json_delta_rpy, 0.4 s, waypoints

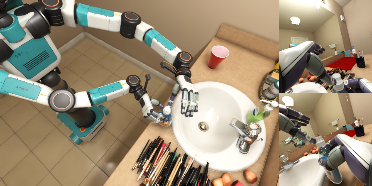R 677 177 923, 90 25 -34, 37 -86 34, 31, tips 18 23 121, 21 71 123, 4 68 123, -13 62 119, -27 63 108. L 706 178 1030, 19 -82 -53, -61 33 -72, 93, tips 11 13 121, 21 -103 119, 4 -105 123, -13 -106 119, -28 -102 98. Camera 752 -98 1555, -33 40 -86, 80 60 -2

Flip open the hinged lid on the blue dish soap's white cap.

{"right": {"position": {"x": 0.3, "y": -0.1, "z": -6.7}, "rotation": {"roll": -0.2, "pitch": 0.6, "yaw": -0.1}, "grip": 0.17, "thumb": {"thumb_x": -5.9, "thumb_y": 28.2, "thumb_z": -10.1}, "index": {"index_x": -1.0, "index_y": -22.8, "index_z": -6.0}, "middle": {"middle_x": 0.1, "middle_y": -12.1, "middle_z": -4.2}, "ring": {"ring_x": 0.5, "ring_y": -5.1, "ring_z": -1.6}, "little": {"little_x": 0.0, "little_y": -0.3, "little_z": 0.0}}, "left": {"position": {"x": 2.2, "y": -7.1, "z": 17.3}, "rotation": {"roll": -0.4, "pitch": 0.1, "yaw": 0.1}, "grip": 0.94, "thumb": {"thumb_x": 6.4, "thumb_y": -5.4, "thumb_z": 1.3}, "middle": {"middle_x": 0.0, "middle_y": 0.1, "middle_z": 0.0}}}
